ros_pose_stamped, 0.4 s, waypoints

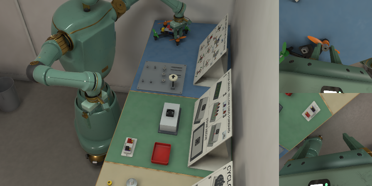R 539 -435 1067, 0 0 -100, 0 -100 0, 110. L 373 515 927, 0 0 -100, -31 -95 0, 30. Base. Camera 1234 -983 2006, -46 56 -68, 80 60 -4
right_pose: {position: {x: 0.5391, y: -0.4348, z: 1.0665}, orientation: {x: -1.000, y: 0.000, z: 0.001, w: 0.000}}
right_gripper: {position: 0.1100}
left_pose: {position: {x: 0.3727, y: 0.5151, z: 0.9272}, orientation: {x: -0.988, y: 0.156, z: -0.002, w: 0.002}}
left_gripper: {position: 0.0304}
base: {forward: 0.0000, left: 0.0000, turn_left: 0.000}

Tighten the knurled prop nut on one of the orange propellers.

right_pose: {position: {x: 0.5392, y: -0.4348, z: 1.0665}, orientation: {x: -1.000, y: 0.000, z: 0.000, w: 0.000}}
left_pose: {position: {x: 0.3723, y: 0.5146, z: 0.9272}, orientation: {x: -0.966, y: -0.259, z: 0.000, w: 0.000}}
base: {forward: 0.0002, left: -0.0001, turn_left: 0.000}
